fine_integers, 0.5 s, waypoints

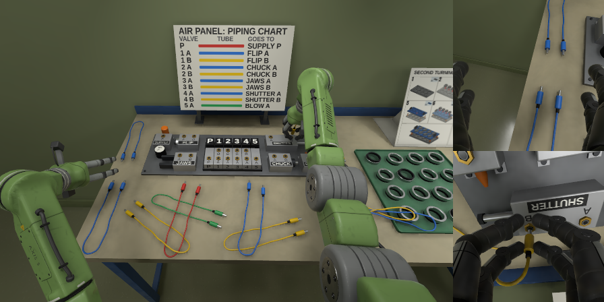R 741 -254 88, 27 -4 -96, 14 99 0, 7, tips 18 -12 147, 18 11 147, -18 12 147, -18 -12 147. L 540 420 120, 75 15 -64, 20 -98 0, 126, tips 18 74 147, 18 -74 147, -18 -74 147, -18 74 147. Base. Head 0 46. Camera 115 0 637, 70 0 -72, 0 -100 0
74115,-25374,8788,2008,28597,-272,708,1843,-1162,14660,1842,1145,14657,-1842,1197,14660,-1842,-1192,14673,53994,41969,12028,-27585,-2745,-12831,12610,1842,7395,14660,1842,-7400,14658,-1842,-7400,14658,-1842,7397,14659,0,0,0,5,7976

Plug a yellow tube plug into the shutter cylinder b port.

74165,-25247,7878,2000,28593,-275,683,1843,-1105,14611,1842,1148,14663,-1842,196,14256,-1842,-181,14307,54010,41963,12020,-27584,-2741,-12825,12610,1842,7401,14657,1842,-7406,14654,-1842,-7406,14654,-1842,7408,14653,-2,-11,0,2,7977
